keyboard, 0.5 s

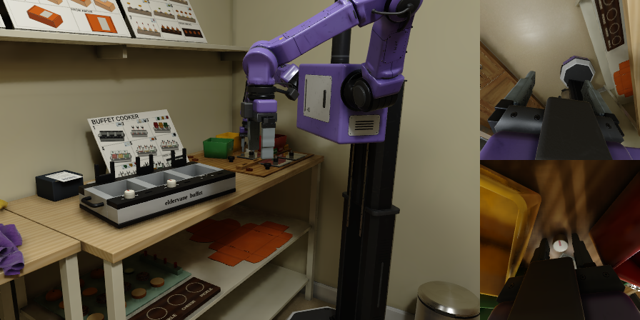R 48 448 2084, 0 100 0, 100 0 9, 46. L 51 202 942, 0 100 0, -26 0 96, 94. Base. Camera 472, 0 24 97, 100 -1 0

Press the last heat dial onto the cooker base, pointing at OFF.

R> w1 x46
